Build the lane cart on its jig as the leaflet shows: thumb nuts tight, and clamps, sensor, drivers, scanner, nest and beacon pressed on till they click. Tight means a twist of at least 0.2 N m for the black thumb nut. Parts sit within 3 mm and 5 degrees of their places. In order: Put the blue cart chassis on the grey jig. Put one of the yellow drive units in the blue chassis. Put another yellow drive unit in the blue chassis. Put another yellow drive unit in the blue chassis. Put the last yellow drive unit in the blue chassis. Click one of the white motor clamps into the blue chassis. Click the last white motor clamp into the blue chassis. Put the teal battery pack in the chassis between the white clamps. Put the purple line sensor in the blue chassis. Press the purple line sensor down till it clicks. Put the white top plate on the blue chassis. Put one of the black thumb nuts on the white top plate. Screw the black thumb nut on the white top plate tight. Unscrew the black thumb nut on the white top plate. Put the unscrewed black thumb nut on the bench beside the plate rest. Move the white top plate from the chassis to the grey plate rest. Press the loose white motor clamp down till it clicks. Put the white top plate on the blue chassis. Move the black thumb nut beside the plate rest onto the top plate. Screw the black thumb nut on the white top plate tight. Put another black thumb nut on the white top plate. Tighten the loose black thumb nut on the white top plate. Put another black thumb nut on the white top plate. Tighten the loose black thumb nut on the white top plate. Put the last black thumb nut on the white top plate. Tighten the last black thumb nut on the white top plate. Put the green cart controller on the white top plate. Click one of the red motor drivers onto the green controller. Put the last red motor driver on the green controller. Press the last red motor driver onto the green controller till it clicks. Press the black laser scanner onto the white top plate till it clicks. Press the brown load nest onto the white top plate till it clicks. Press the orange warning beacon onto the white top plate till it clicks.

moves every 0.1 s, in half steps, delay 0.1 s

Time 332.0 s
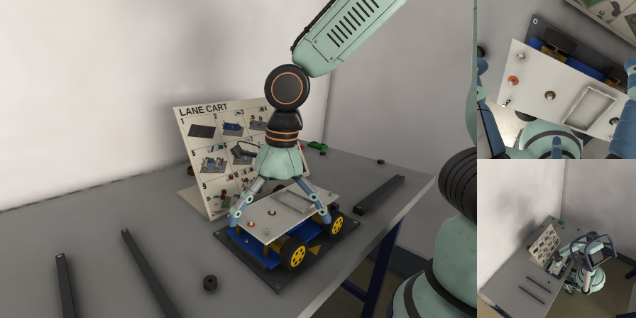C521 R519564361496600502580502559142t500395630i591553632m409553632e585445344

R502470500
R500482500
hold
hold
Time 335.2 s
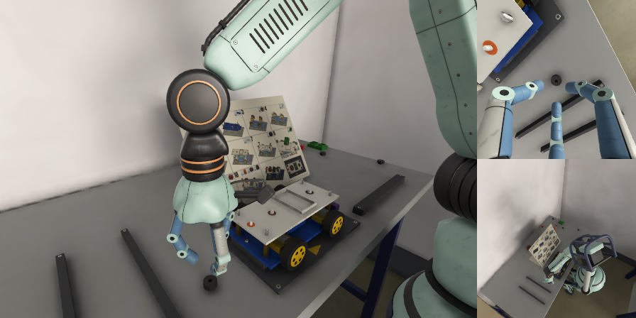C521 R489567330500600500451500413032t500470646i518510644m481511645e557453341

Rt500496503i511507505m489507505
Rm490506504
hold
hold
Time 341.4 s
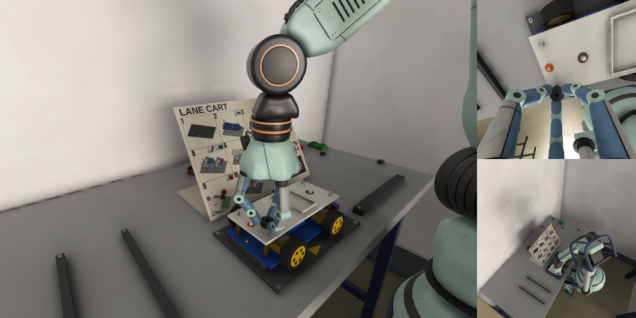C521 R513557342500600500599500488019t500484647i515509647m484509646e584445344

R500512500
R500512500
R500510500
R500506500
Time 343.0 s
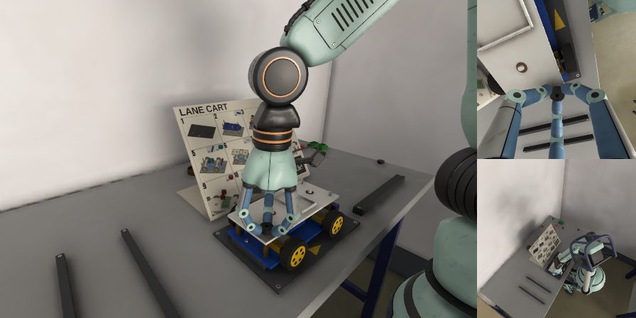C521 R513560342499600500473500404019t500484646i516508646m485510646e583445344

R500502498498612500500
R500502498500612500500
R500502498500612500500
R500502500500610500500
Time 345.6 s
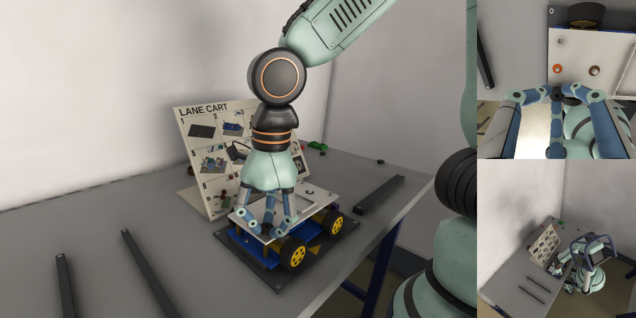C521 R513561342499600500597501524019t500483646i515509646m484509646e582446344

R500502500500474500500t500495500i504502500m496502500
R500500498500438500500t500494500i504502500m496503500
R500500498502402500500m498502500
R500500498502386500500
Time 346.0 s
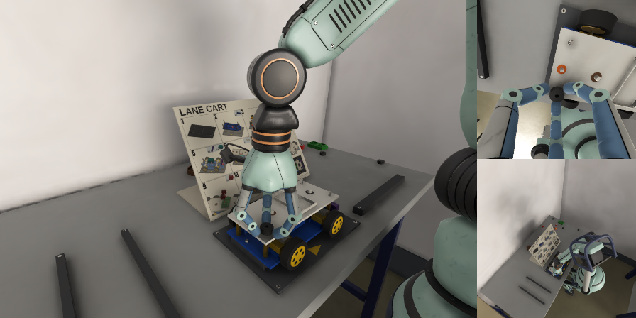C521 R513561341499600500588501548029t500478646i519511646m480511646e582446344

R500500498500384500500
R500500498500384500500
R502500500500384500500
R502500500500380500500
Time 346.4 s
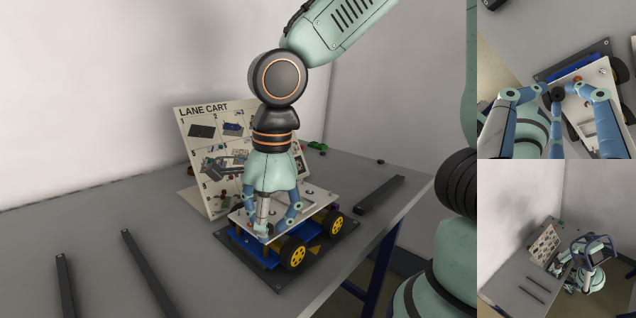C521 R513561341499600500520500598032t500476646i521512646m479512646e582445344

R502500500500382500500
R502500500500382500500
R502500502500382498500
R502500502502382498500
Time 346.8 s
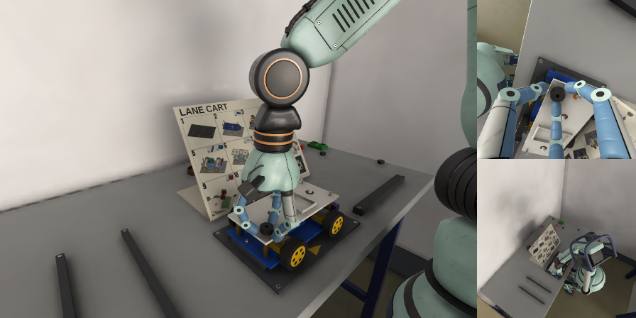C521 R514561341499600500436500577032t500476646i521512646m479512646e583445344

R500500502500382500500
R500500502500380500500
R500500502500382500500
R500500502500384500500
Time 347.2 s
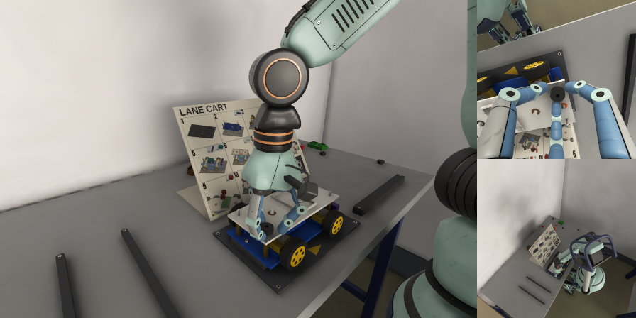C521 R514561342499600500400499498032t500476646i521512646m479512646e583445344

R498500502500382500500
R498500502502382500500
R498500502502382500500
R500500500500380500500
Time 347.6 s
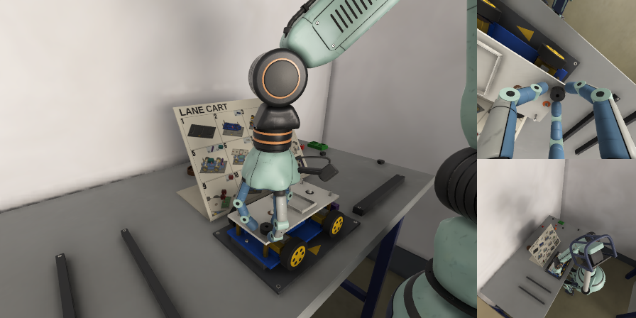C521 R513561342499600500438500422032t500476646i521512646m479512646e583445344

R498500500500380500500
R498500500500382500500
R498500500502382500500
R498500500502382500500
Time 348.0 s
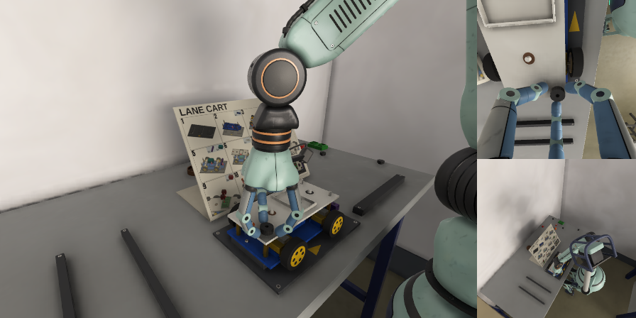C521 R513561342499600500522500403032t500476646i521512646m479512646e582446344

R500500498500382500500
R500500498500380500500
R500500498500392500500
R500500498500434500500
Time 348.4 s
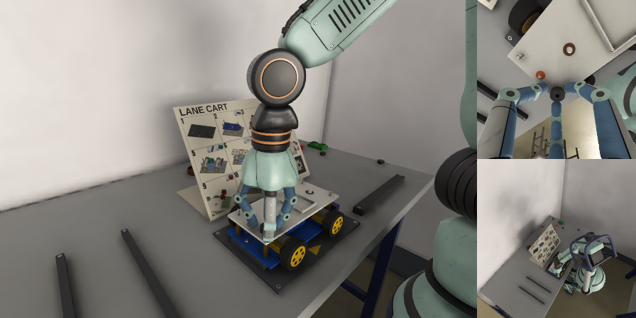C521 R513561342499600500594500467032t500476646i521512646m479512646e582446344

R500500500500476500500
hold
hold
R500500500500504500500t500505500i496498500m503498500
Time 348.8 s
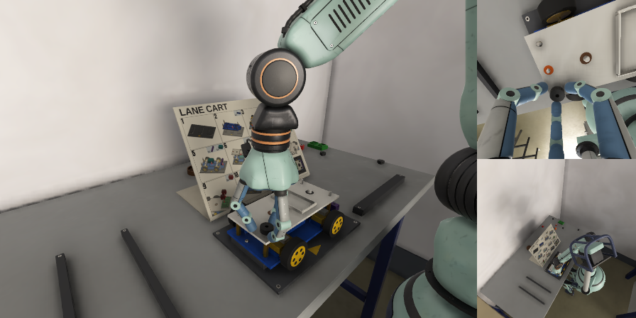C521 R513561341500600500599500486032t500476646i521512646m479512646e582446344

R500500500500508500500
R500500500500510500500t500505500i496498500m503498500
R500500500500510500500t500505500i496497500m503498500
R500500500500514500500t500505500i496497500m503498500
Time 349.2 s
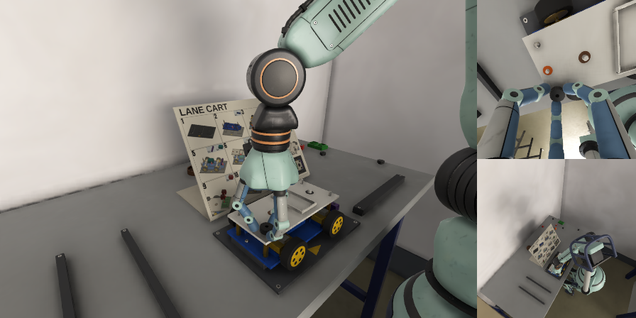C521 R513561342500600500598500481024t500481646i518510647m482510646e582446344

R500500500500524500500t500505500i500500499m504498501
R500502500500560500500t500503499i495498498m503499499
R500502502500596500500t500507496i488494494m509494495
R502502502500612500500t500511493i483491491m514491491
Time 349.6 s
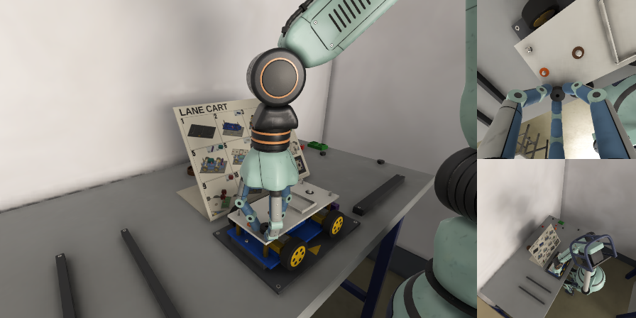C521 R513561342499600500590500457021t500484647i518509647m484510647e582446344

R502500500500618500500t500512493i482491490m515490491
R502500500500618500500i483491491
R502500500500620500500
R502500500500620500500
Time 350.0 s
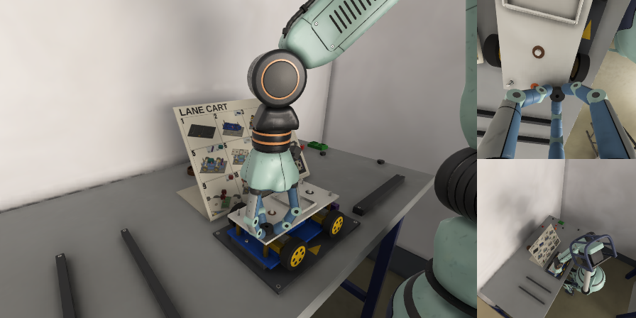C521 R513561342499600500527500404019t500484646i516509646m484509646e582446344

R502500500500616500500
R502500500500616500500
R502500500498616500500
R502500498498616500500
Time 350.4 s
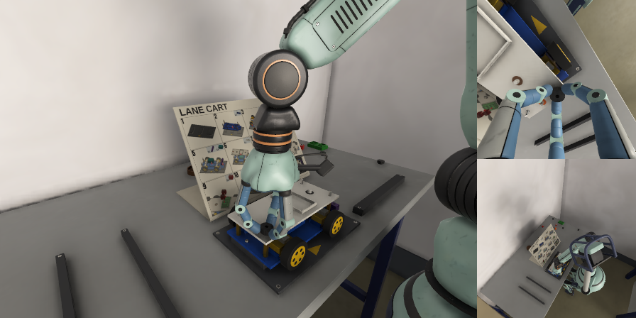C521 R514561342500600500441500419019t500484646i516509646m484509646e582445344

R502500498500618500500
R500500498500618500500
R500500498500618500500
R500500498500618500500
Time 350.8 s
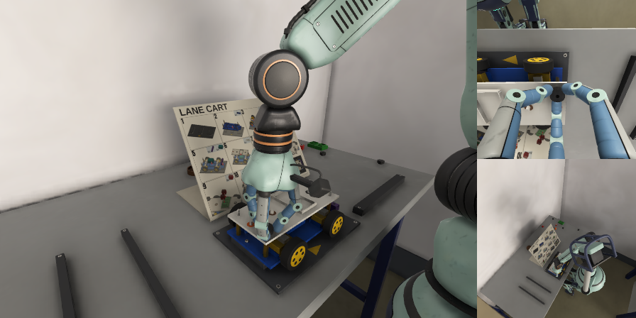C521 R514561341500600500400500494019t500484646i516509646m484509646e583445344

R500500498500620500500
R500500498500616500500
R500500498500616500500
R500500500500618502500
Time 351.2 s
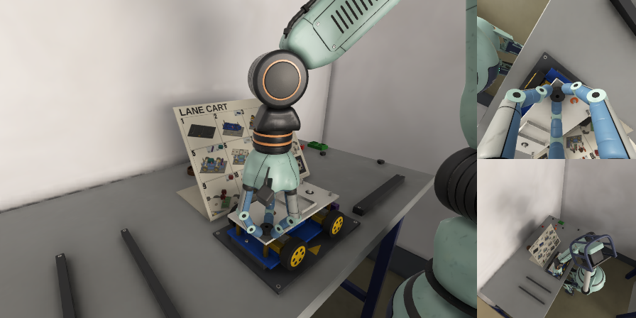C521 R514561341500600500433500574019t500485646i516509646m484509646e582446344

R498500500500616502500t500511495i483492491
R498500500500616500500
R498500500500616500500
R498500500500616500500
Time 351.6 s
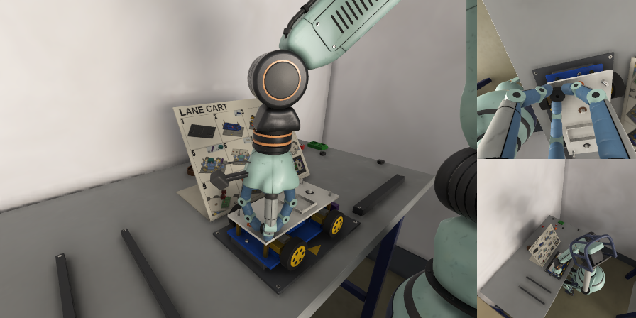C521 R513561341500600500515500599019t500484646i516509646m484509646e582446344

R498500500500618500500
R500500502500618500500
R500500502500610502500
R500500500500568502500
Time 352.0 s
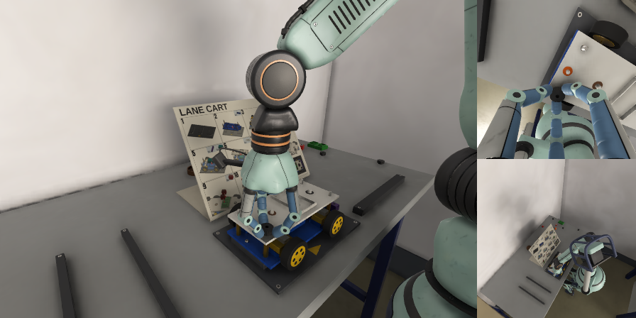C521 R513561341500600500586500551019t500484646i516509646m484509646e582446344

R500500500500524500500
Rt500509496i485494493m512492493
Rt500507497i488495495m510493495
R500500500500498500500t500505498i491496496m508495496
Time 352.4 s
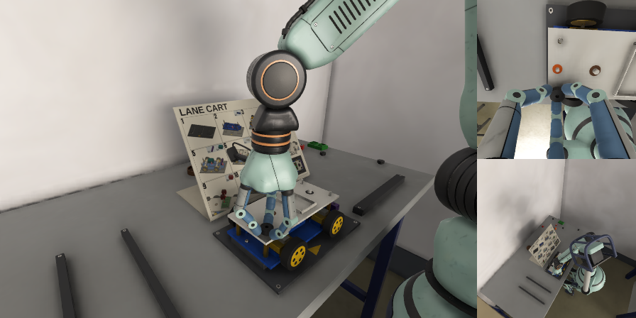C521 R513561341500600500597500522019t500484646i516509646m484509646e582446344

R500500500500496500500t500502499i497498499m503498499
R500500500500492500500t500499500i501500500m499501500
R500500500500486500500t500497500i503501500m498502500
R500500498500476500500t500496500i504502500m497503500
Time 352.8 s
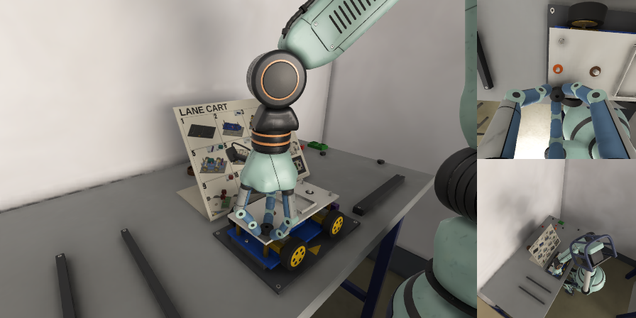C521 R513561341499600500597500526021t500483646i517510647m483509646e582446344

R500500498500440500500
R500500498500402500500t500497500m499501500
R500500500500388500500t500498500m499500500
R502500500500384500500t500498500
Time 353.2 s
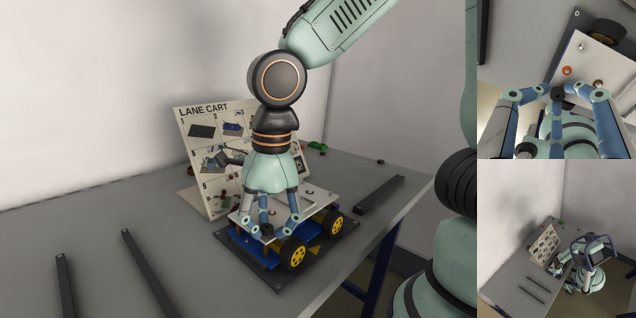C521 R513561341499600500576500565029t500479646i520511647m480512646e582446344

R502500500500380500500m499500500
R502500500500382500500t500499500
R502500500500382500500
R502500500500384500500t500499500
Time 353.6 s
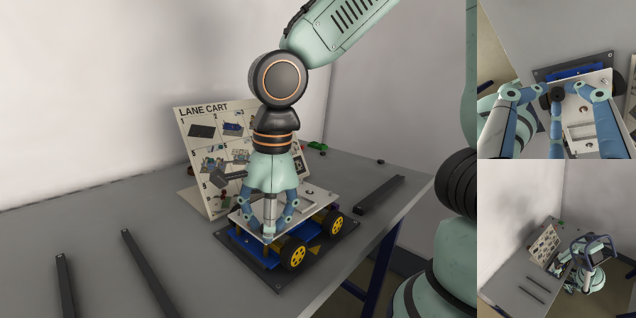C521 R513561341499600500497500600031t500477646i520512647m480511646e582446344

R500500500500380500500
R500500502500380500500
R502500502500382500500
R502500502502384500500
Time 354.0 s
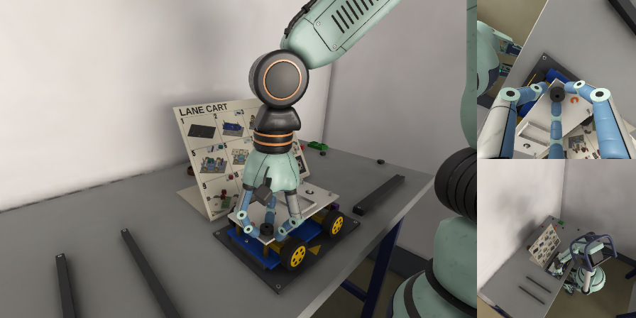C521 R514561341499600500420500560031t500476646i520512647m479511646e583445344

R500500502502382500500
R500500502500382498500
R500500502500382498500
R498500502500380500500
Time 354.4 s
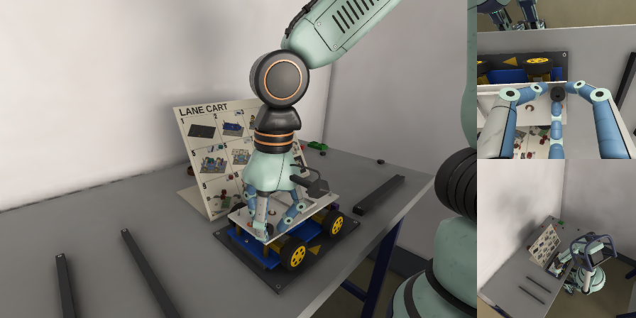C521 R514561342500600500403500476031t500476646i520512647m479511646e583445344

R498500500500382500500
R498500500500384500500
R498500502502384500500
R498500502502382500500
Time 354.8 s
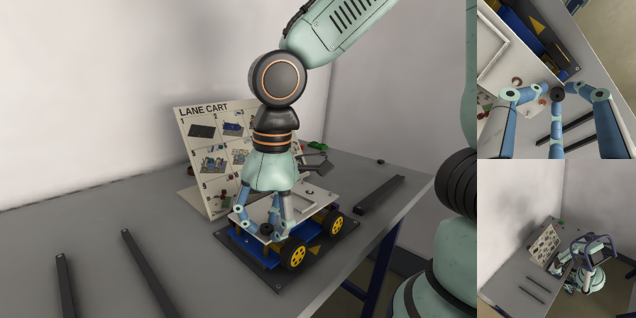C521 R513561342500600500458500409031t500476646i520512647m479511646e582446344

R498500500500382500500
R498500498500382500500
R500500498500380500500
R500500498500380500500
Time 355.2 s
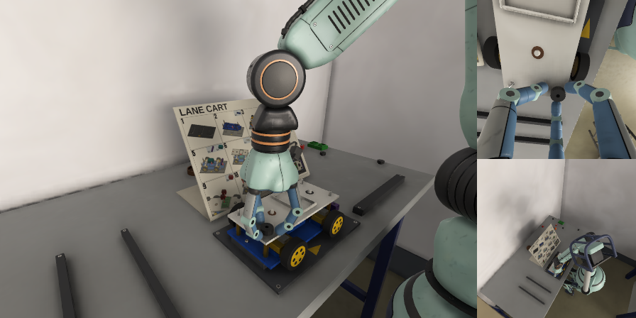C521 R513561342499600500544500410031t500476646i520512647m479511646e582446344

R500500500500384500500
R498500500502392500500
R500500498500432500500
R500500498500476500500
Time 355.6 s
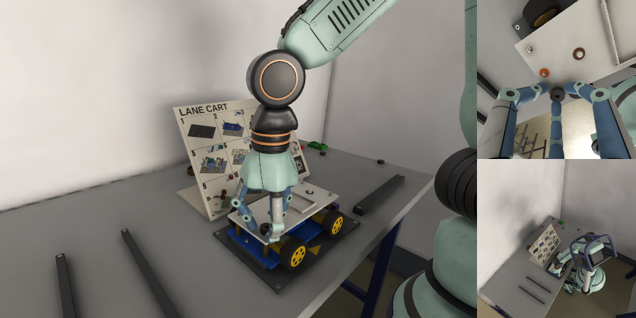C521 R513561342500600500597500477031t500476646i520512647m479511646e582446344

hold
hold
R500500500500504500500t500504500i495497500m504498500
R500500500500508500500
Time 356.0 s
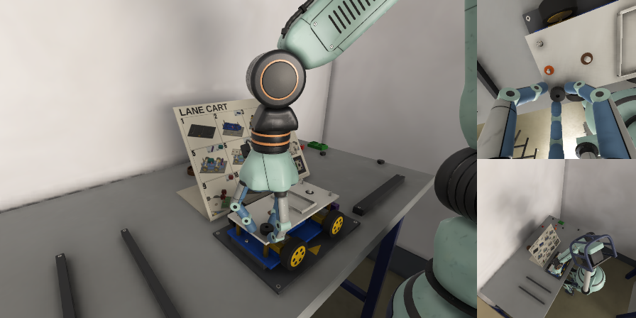C521 R513561341500600500599500487031t500476646i520512647m479511646e582446344

R500500500500510500500t500504500i495497500m504498500
R500500500500510500500t500504500i499500499m504498500
R500500500500514500500t500504500m504498500
R500500500500524500500t500504500i500500499m500501500
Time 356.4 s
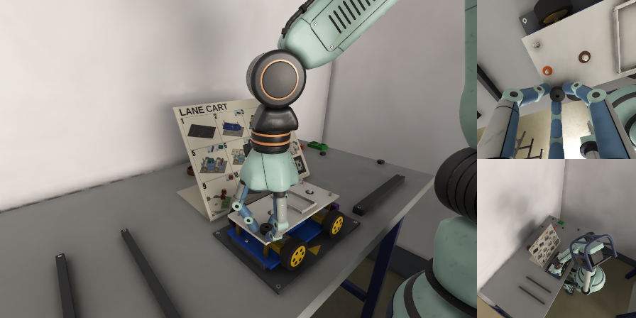C521 R513561341500600500598500481023t500481646i518510647m483510647e582446344

R500500502500558500500t500501500i499500499m501499499
R500502502500596500500t500504498i492496497m507495496
R502502502500614500500t500508496i487493494m513491493
R502500502500618500500t500512494i482491491m518489490
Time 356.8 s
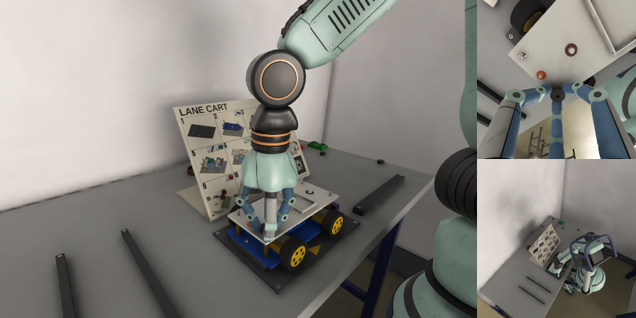C521 R513561342500600500581500441022t500483647i518509646m484510647e582446344

R502500500500618500500
R502500500500616500500i483494492
R502500500500620500500
R502500500500616500500
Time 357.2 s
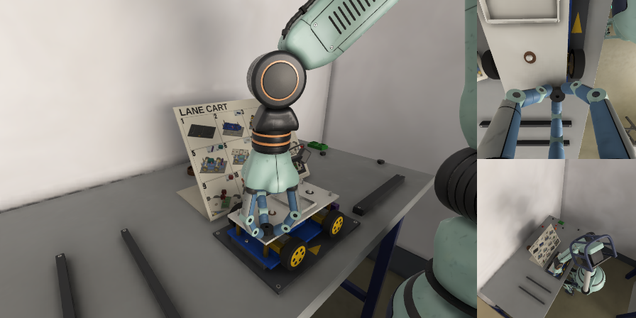C521 R513561342500600500505500400019t500484646i517507646m485509646e582446344

R502500500500616502500
R502500498500620502500
R502500498498620500500
R500500498498616500500
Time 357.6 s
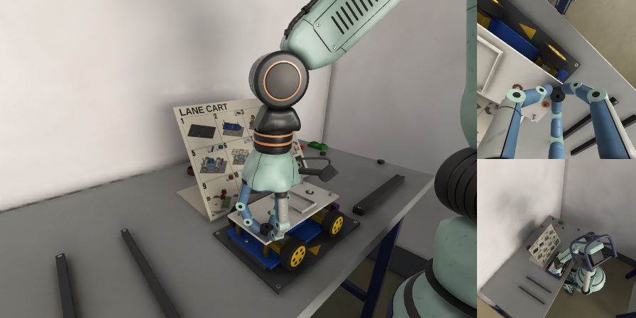C521 R514561342499600500425500433019t500484646i517508646m484509646e583445344

R500500498500616500500i483495492m516490491
R500500498500616500500
R500500498500618500500
R500500498500616500500
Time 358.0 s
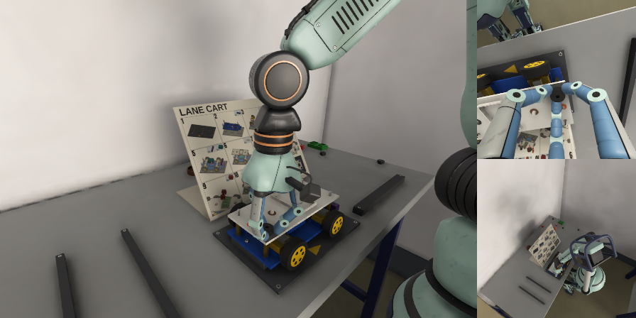C521 R514561341500600500401500515019t500484646i516508646m484509646e582445344

R498500498500618500500
R498500500500618502500
R498500500500616502500
R498500500498618500500
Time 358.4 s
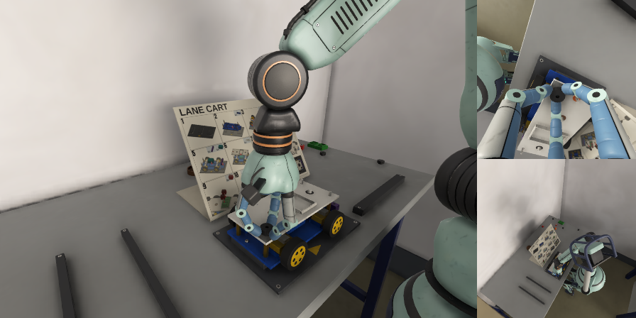C521 R514562341500600500449499586019t500484646i516509646m484508646e582446344

R498500500498616500500
R498500500500618500500
R498500500500616500500
R498500502500616500500i483495492m518491491
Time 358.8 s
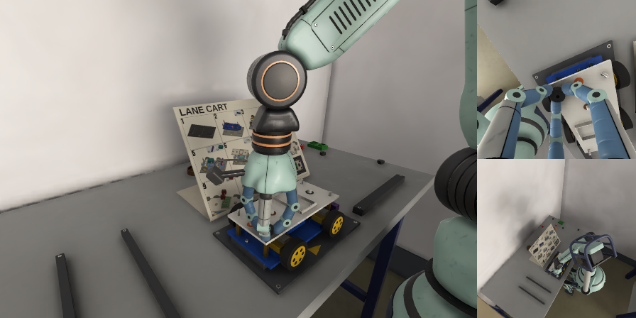C521 R513562341500600500535500594019t500484646i516509646m484508646e582446344

R500500502500618500500
R500500502500610500500
R500500500500568500500
R500500500500524500500
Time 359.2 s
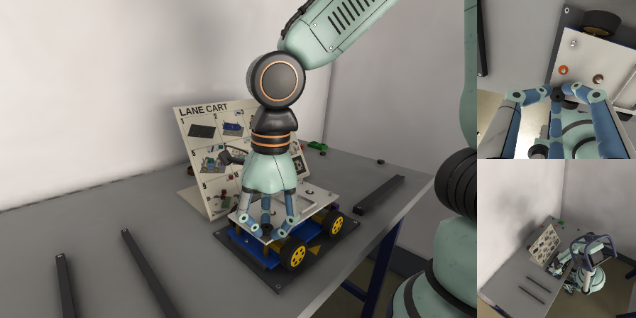C521 R513562341500600500594500534019t500484646i516509646m484508646e581446344

Rt500509496i485496494m516493492
Rt500507497i488497495m513495494
Rt500505498i491498497m510496496
R500500500500496500500t500502499i497499499m504498499
R500500500500492500500t500499500i501500500m499500500
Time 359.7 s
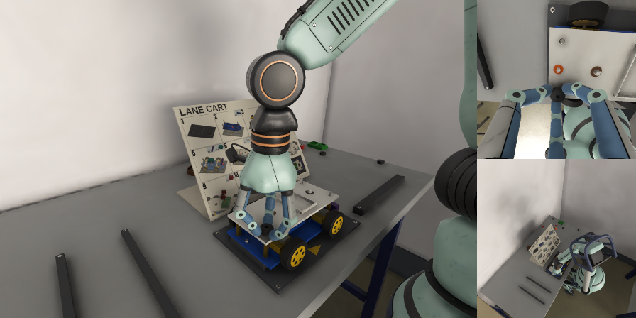C521 R513562341500600500597500524020t500484646i516510646m484509647e581446344

R500500500500486500500t500497500i502501500m497501500
R500500500500476500500t500496500i504502500m496502500
R500500498500440500500
R500500498502404500500t500497500i501501500m498502500
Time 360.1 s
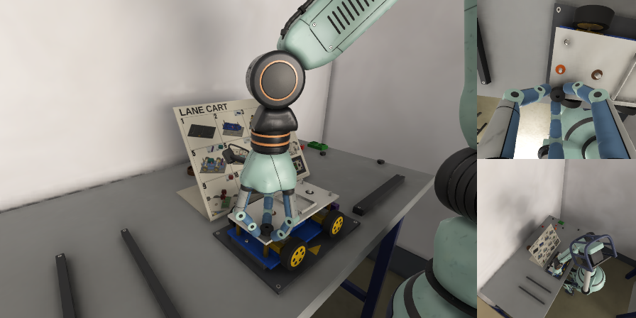C521 R513561341500600500594500535025t500481646i519511647m481509647e581446344

R502500498500386500500t500497500
R502500500500384500500i500500499
R502500500500384500500i501500500
R502500500500384500500i501500500
